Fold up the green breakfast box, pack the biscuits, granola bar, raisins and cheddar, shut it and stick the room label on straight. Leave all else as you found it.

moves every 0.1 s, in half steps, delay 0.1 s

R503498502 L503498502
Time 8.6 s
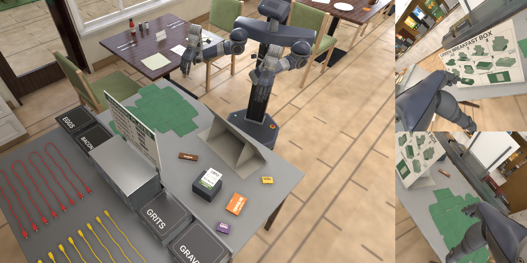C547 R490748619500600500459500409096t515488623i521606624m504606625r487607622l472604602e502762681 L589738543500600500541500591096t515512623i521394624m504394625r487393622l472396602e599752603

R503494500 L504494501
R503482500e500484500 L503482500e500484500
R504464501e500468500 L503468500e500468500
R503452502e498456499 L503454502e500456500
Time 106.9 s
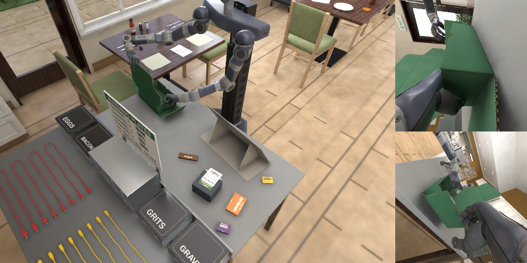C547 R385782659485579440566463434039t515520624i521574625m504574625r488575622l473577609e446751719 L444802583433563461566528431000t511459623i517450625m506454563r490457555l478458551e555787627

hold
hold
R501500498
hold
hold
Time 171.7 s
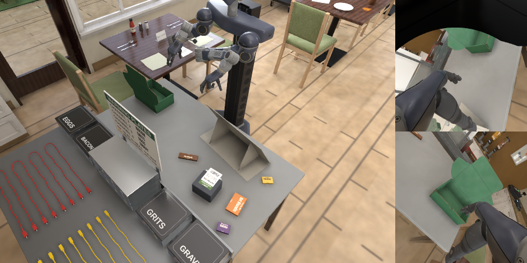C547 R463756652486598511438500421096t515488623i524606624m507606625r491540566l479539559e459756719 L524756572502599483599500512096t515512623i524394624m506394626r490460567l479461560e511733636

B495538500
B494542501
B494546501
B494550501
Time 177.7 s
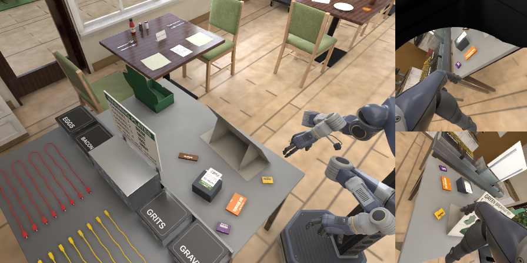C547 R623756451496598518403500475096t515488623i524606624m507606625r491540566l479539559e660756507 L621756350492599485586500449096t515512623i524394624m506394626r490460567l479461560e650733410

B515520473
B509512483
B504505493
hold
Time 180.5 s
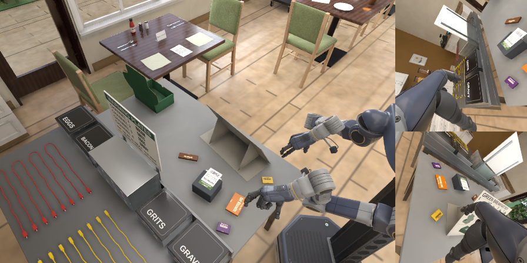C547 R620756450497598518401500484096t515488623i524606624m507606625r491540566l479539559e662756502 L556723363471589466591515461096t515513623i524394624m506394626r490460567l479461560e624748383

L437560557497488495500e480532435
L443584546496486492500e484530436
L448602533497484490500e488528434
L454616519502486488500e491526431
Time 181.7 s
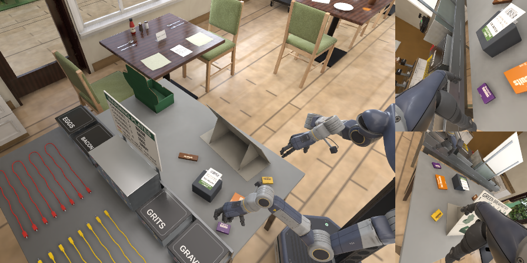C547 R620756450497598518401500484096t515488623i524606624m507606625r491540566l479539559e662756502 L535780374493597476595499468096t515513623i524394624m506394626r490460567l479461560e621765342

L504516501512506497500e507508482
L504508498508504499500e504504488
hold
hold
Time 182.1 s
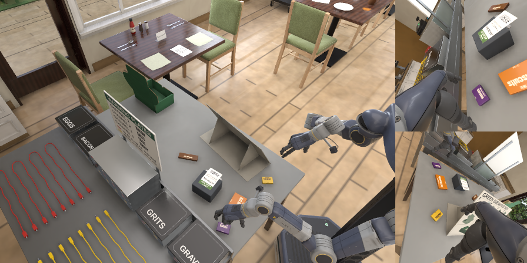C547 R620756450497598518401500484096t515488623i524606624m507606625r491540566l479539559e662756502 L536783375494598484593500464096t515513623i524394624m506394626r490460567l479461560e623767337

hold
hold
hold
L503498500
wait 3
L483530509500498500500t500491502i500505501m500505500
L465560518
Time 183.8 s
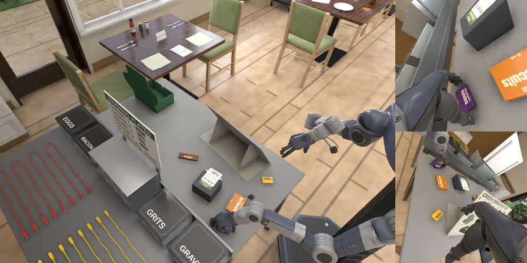C547 R620756450497598518401500484096t515488623i524606624m507606625r491540566l479539559e662756502 L531808378494599484594500466080t515500625i524405626m506403625r490460565l478461559e626770340

Lt500492499i500511500m500512500
L504504498498500499500t500492500i500511500m500505500
Lt500497500i500506500m500505500
Lt500501500i500505500m500501500
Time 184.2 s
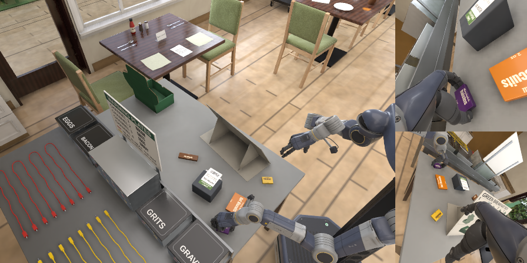C547 R620756450497598518401500484096t515488623i524606624m507606625r491540566l479539559e662756502 L530808378493599484594501466061t515491624i523414625m506416626r490460566l478461559e626770340

Lt500499500i500501500
L505502497t501484499i500508500m500507499r500500498l501500499
Lt502469495i499514499m500514497r500500497l501500497
L502500497t502463491i499520498m499519495r500500497
L502490497t502467492i499519498m499518495r500500497l501500497
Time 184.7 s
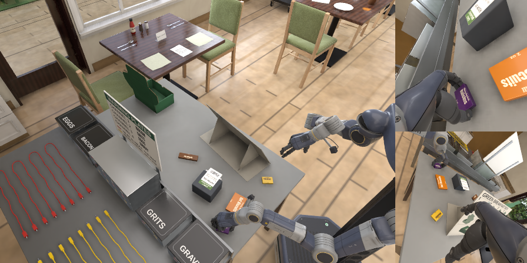C547 R620756450497598518401500484096t515488623i524606624m507606625r491540566l479539559e662756502 L531808378493598484594501466057t516488625i523416625m506416626r490460565l479461558e626770340

L502476497t501469493m500519496r500500497
L501444498t501473495i499516499m500516497r500500497l500500498
L503416500t501477496i500513499m500513498r500500497l500500498
L503388500t501481497i500510499m500511498l500500498
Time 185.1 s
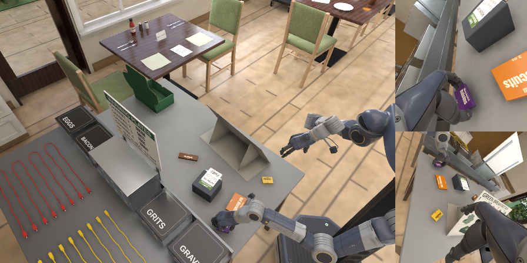C547 R620756450497598518401500484096t515488623i524606624m507606625r491540566l479539559e662756502 L531802378494598484594500466056t515488625i523417625m507417625r490460561l479461555e625769340

L503380500t501485498i500508499m500509498r500499497l500499498
L501420498t501487499i499506500m499508499l500499498
L501472498t501488499m499507499e485486496
Lt501485499i499507500m499508499r499499499l500499499e495494493
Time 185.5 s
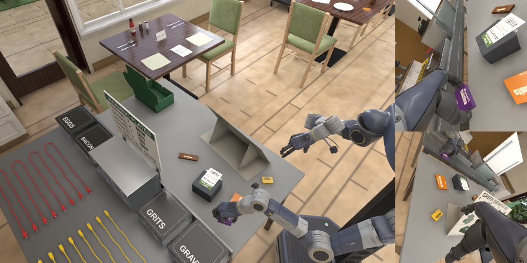C547 R620756450497598518401500484096t515488623i524606624m507606625r491540566l479539559e662756502 L531781378493598484594501466057t515489624i524417625m507417625r491459558l479460552e619763340

Lt501481498i500509499m500510498
Lt501478497i500510499m500511498r499499499l500499499
R500500497t500506501i500496501m500496500 L507498498r500499499
R481508485499506502500i500495501m500495500e484480508 L526490490500502500500r500498499
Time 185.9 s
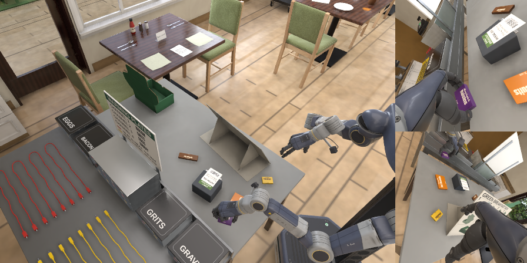C547 R620756450497598518401500484096t515488623i524606624m507606625r491540566l479539559e662756502 L531781378494598484594500466057t515489624i524417625m506418625r490458557l478459551e619762339

R458516469497514500500i500496501m500495500e462456513 L549484477500504500500t501479497
R438526456494522501500t500507502m500498500e441440507 L573480466500508500500
R423532446493526502500t500501501i500504499m500499500e428434497 L589474459500510500500t501480498i499509499m500510498
R416534441493528502500t500504502i500504499m500497500e418432481 L600472454501510498500
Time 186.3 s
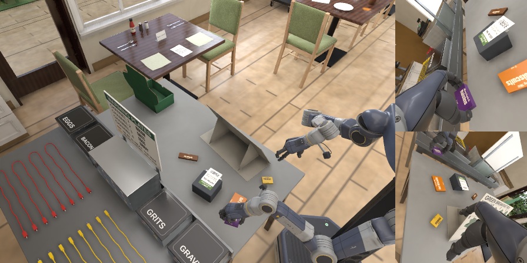C547 R611760444499599516400500494089t515494624i524596627m506601625r491540566l479539559e654748503 L540778374493598484593501463056t515489624i524417625m506418625r490457556l478458551e624768336

R413534439493528502500t500511502i500499500m500492500r500500497l500500498e416450461 L605470455500512497500
R411534439492528504500t500520502i499493501m500489500l501500497e424482442 L605470455498512499500
R409534441492528504500t500495499i500503499m500502500r500500501l500500501e434504432 L605470455498512499500
R412534440492530504500t500487497i500505498m500507500l500500502e440510424 L603470454500512497500
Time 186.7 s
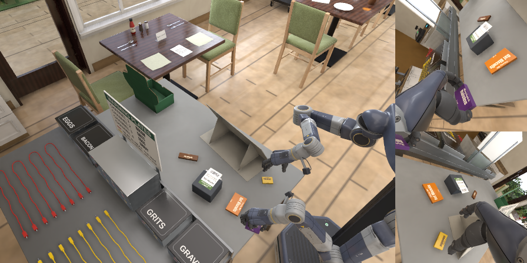C547 R592768431501599511401499514073t515506627i523596627m506593625r491540564l479539558e637738495 L562772364491598485589501455057t515489624i524417625m507418625r490457556l478458551e634776330

R415534440492530504500t498485497e447510419 L603468454500510497500
R415534440492528504500t499494498e454508417 L605468455500510497500
R415532443493528502500e459504416 L600470457500512497500e523508477
R431528452495524503500e467502425 L581476465498510499500e516494441
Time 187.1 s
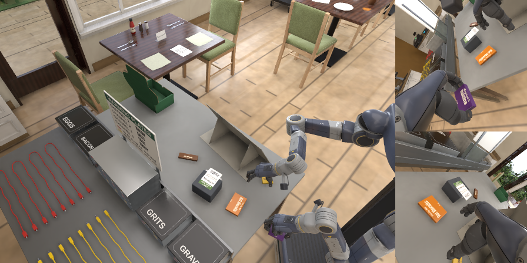C547 R571776416501600505408499538091t514494624i523600625m506600625r491540566l479539560e622739473 L587764354490598486585501447057t515489624i523417625m507418625r490457556l478458551e644780326

R446522462495518503500 L565482473498508499500e514480412
R454518468495516503500 L558484475500506497500e517474408
R457516471496514502500 L555486480500506497500e518474422
R465514477496512502500 L546488483e518478442
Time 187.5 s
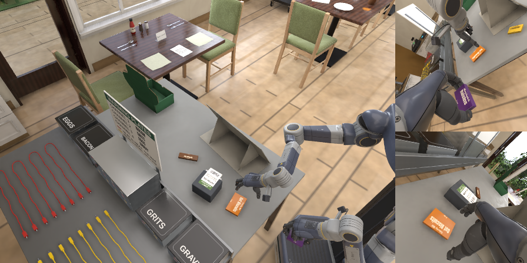C547 R559781408501600502413500550091t515494624i523600625m506600625r491540566l479539560e619739464 L599761348489598486582501443057t515489624i523417625m507418625r490457556l478458551e648777312

R482508488 L527492491501502498500e511486467
L510496500501502498500
hold
Lt502481498
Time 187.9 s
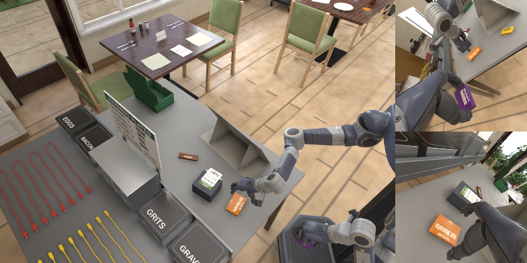C547 R554783405500600500416500554091t515494624i523600625m506600625r491540566l479539560e617739458 L605759346489598486581501441057t515489624i523417625m507418625r490457556l478458551e650775304

hold
hold
R503500502
hold
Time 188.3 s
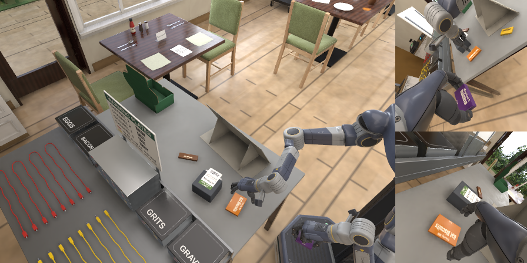C547 R554783405500600500416500554091t515494624i523600625m506600625r491540566l479539560e617739458 L605759346490599486581500441057t516490624i523417625m507418625r490457556l478458551e650774304

hold
R483530512500502500500t500499500m500501500
R467562519501504498500
R476578514
R493578505
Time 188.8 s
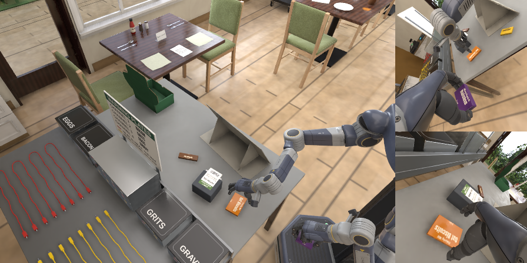C547 R550792408501600501417501556093t514493624i523601625m506601625r491540566l479539560e619743456 L605759346490599486581500441057t516490624i523417625m507418625r490457556l478458551e650774304

R503568502e509524492
R503556502e506516492 L503498502
R502542501499502502500
R502528501t501505500i500495500m500496500
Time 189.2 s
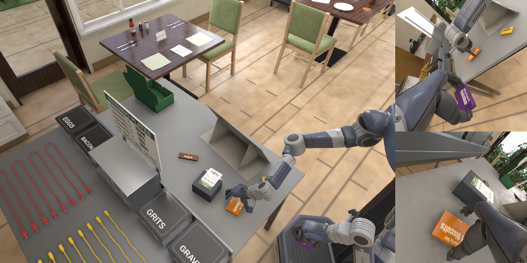C547 R549805408501600501417500556093t514493624i523601625m506601625r491540566l479539560e620746455 L605759346490598486581500441057t516490624i523417625m507418625r490457556l478458551e650774304

R502514501t501513500i500487500m500488500
Ri500487500m500488500
Rt500510500i500495500m500487500 Lt500480497
Ri500496500m500494500
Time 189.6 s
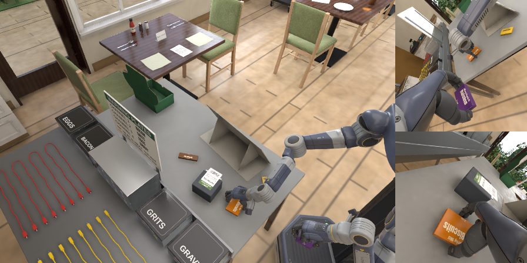C547 R549808408500600501417499556073t515503624i523589625m506594625r491540566l479539560e621748454 L605759346490598486581500441057t516490624i523417625m507418625r490457556l478458551e650774304

Rm500495500
Rt500508500i500496500
R503502502t501522499i500490500m500490500r499500498l500501498
R503500502t502535495i499483499m500485498r500500497l501500497 Lt501481498m499509498
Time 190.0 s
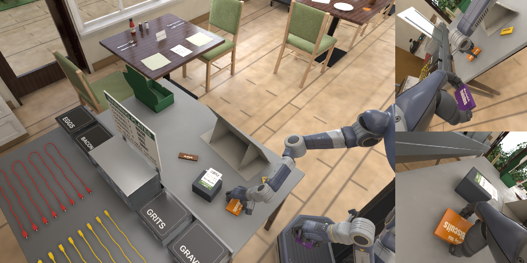C547 R549808408500600500417500556067t515505624i523587625m506588625r490540566l479539560e621748454 L605759346490599486581500441056t515489624i523417625m507418625r490457556l478458551e650774304

R503492502t502534495m499484498r500500497l501500497
R502476501t502531495i499483499r500500497l501500497
R502444501t502526496i499486499m499486498r500500497
R502416501t501522498i500488500m500489499r500500497l500500498
